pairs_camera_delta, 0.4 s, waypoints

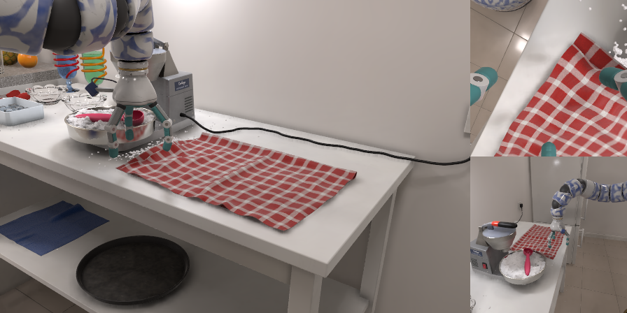R -213 -29 949, -3 93 35, 55 -28 78, 112, tips 0 -64 147, 55 32 147, -55 32 147. Camera 406, 3 -93 -36

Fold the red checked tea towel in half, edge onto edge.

position x=-9 y=-7 z=+8 rotation rx=+0.2 ry=-0.1 rz=+0.2 grip=+1 thumb thumb_x=+0 thumb_y=+0 thumb_z=+0 index index_x=+0 index_y=+0 index_z=+0 middle middle_x=+0 middle_y=+0 middle_z=+0
